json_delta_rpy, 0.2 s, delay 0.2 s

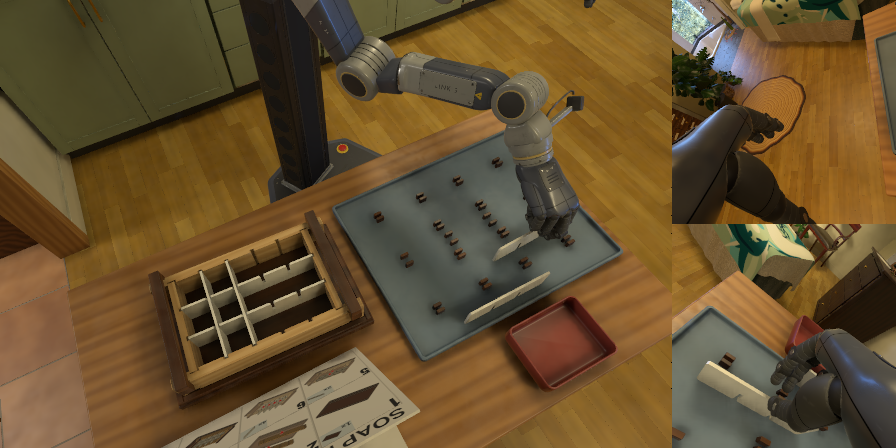R 662 -248 80, 8 -4 -100, 88 -47 9, 11, tips 15 34 125, 24 60 125, 6 60 125, -10 40 66, -22 39 60. L 493 114 266, 0 0 -100, -100 0 0, 96, tips 15 12 123, 21 -106 124, 4 -106 125, -13 -107 122, -28 -104 102. Base. Camera 603 -761 759, -32 40 -86, 83 55 -5

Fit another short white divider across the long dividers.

{"right": {"position": {"x": -0.5, "y": -0.3, "z": -2.3}, "rotation": {"roll": 0.0, "pitch": 0.3, "yaw": 0.0}}}
